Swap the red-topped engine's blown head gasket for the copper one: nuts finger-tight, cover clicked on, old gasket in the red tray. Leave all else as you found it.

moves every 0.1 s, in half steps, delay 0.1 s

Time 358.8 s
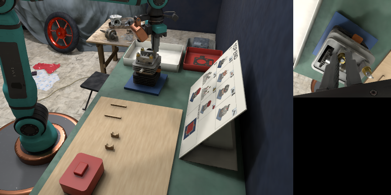C540 R509627484500600500544500410026

R498498499500494500500
R497496501500460500500
R497496501500416500500
R498496499500378500500
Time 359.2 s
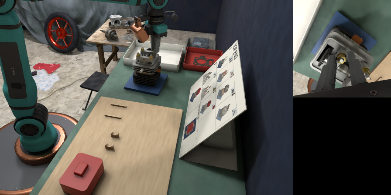C540 R509627484500600500553500415021

R498498499500360500500
R499498499500354500500
R497498499500354500500
R497498499499354498500
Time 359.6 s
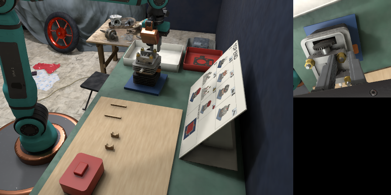C540 R509627484500600500597500475021

R498498498500354498500
R498498500500354498500
R498498499500354500500
R498498499500354500500
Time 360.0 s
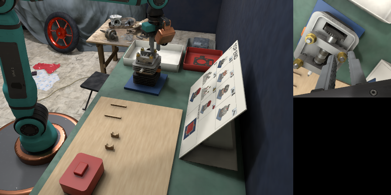C540 R509627484500600500585500553021

R497498500500354500500
R497498500500354500500
R497498499500354500500
R498498499500354500500
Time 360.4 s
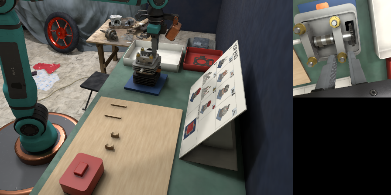C540 R509627484500600500519500598021

R498496498500354500500
R498496500500354500500
R498496499500354500500
R498498499500354500500
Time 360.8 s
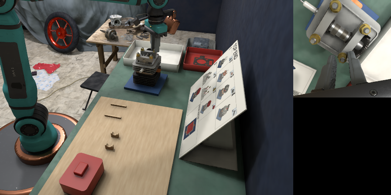C540 R509627484500600499442500582021

R498498499500354500500
R499498498500354500500
R497498499501354502500
R498498500500354502500
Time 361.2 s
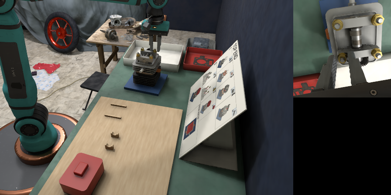C540 R509627484500600499401501514021

R498498500500354502500
R500498500500360500500
R498498499500372500500
R498498499500406500500
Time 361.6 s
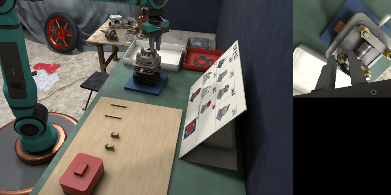C540 R509627484500600500421500439021

R499498499500444500485
hold
hold
hold
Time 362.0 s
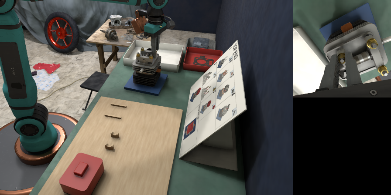C540 R509627484500600500445500416013

R497496499500502500500
R497496499500534500500
R497498499500578500500
R497498500500616500500
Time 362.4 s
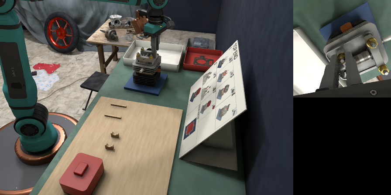C540 R509627484500600500434500425012

R499498499500636500500
R498498499500642500500
R498498499500646500500
R498498499501646498500
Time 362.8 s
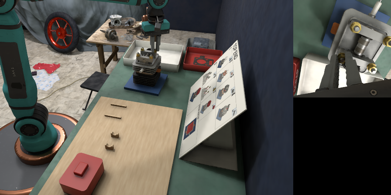C540 R509627484500600500400500492012

R498498500500646498500
R498498500500646498500
R499498498499646498500
R499498498502646499500
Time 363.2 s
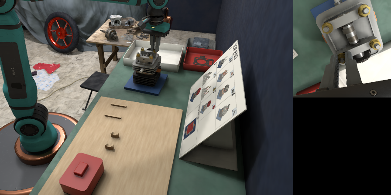C540 R509627484500600500420500559012

R499498499501646499500
R498498499500646497500
R501498498498646499500
R500498498498646500500
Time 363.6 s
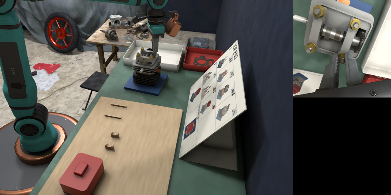C540 R509627484500600500488500599012

R500498498500646500500
R500498498500648500500
R499498498499648498500
R499498498499646498500
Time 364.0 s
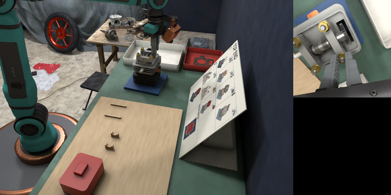C540 R509627485500600501564500577012

R500498497499646499500
R499498497500646500500
R499498497500646500500
R498498498500646500500
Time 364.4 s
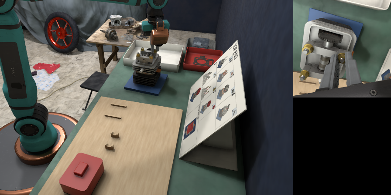C540 R509627485500600500600500496012

R498498498500646500500
R499498496500640500500
R498498496501630502500
R498498497501602502500
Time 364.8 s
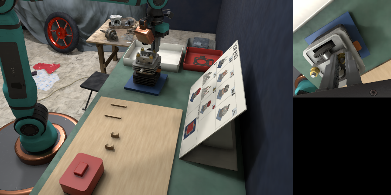C540 R509627485501600500574499433012

R497496497500564500500
R497496498500530500500
hold
hold
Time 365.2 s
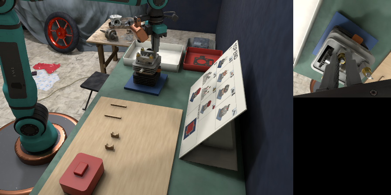C540 R509627485500600500545500411012

hold
R498498499500500500500
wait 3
R498498499500500500515
R498498499500500500509
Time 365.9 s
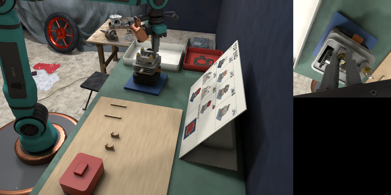C540 R509627485500600500544500410013

R498498499500496500500
R498496499500464500500
R496496498500422500500
R496496498500384500500
